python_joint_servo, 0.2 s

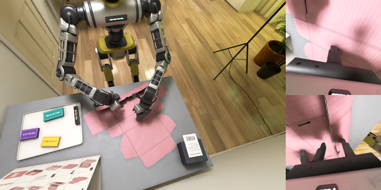R joints 41 26 -45 87 71 -94 -62, 433 -91 48, -17 39 -90, -96 -26 7, 50. L joints 46 8 -50 67 45 -67 53, 559 -6 17, 29 -39 -87, -18 87 -45, 0. Torso joints 393. Base. Camera 799 -104 801, -44 20 -87, 31 95 6
right.servo_j([0.721, 0.460, -0.790, 1.527, 1.231, -1.640, -1.075])
right.gripper.move(0.050)
left.servo_j([0.801, 0.145, -0.869, 1.163, 0.790, -1.164, 0.927])
left.gripper.move(0.000)
torso.move(0.393)
base.move(0.000, 0.000, 0.000)

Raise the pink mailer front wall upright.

right.servo_j([0.708, 0.439, -0.800, 1.472, 1.176, -1.546, -1.125])
right.gripper.move(0.047)
left.servo_j([0.800, 0.130, -0.875, 1.124, 0.805, -1.167, 0.911])
torso.move(0.391)
